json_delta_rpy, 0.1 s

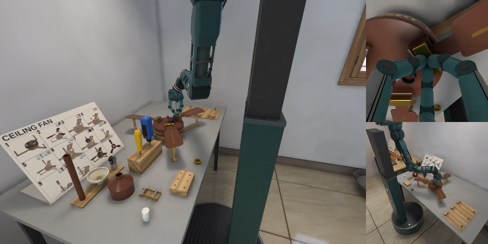R 336 -311 862, 0 -1 -100, -100 -4 0, 3, tips 0 -10 152, 9 5 152, -9 5 152. Base. Camera -65 596 1249, 34 -85 -41, -93 -36 -3

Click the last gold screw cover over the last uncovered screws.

{"arm": {"position": {"x": 0.0, "y": -0.1, "z": 6.0}, "grip": 0.16, "thumb": {"thumb_x": 0.0, "thumb_y": -7.0, "thumb_z": 0.0}, "index": {"index_x": 6.0, "index_y": 4.0, "index_z": 0.0}, "middle": {"middle_x": -6.0, "middle_y": 4.0, "middle_z": 0.0}}}
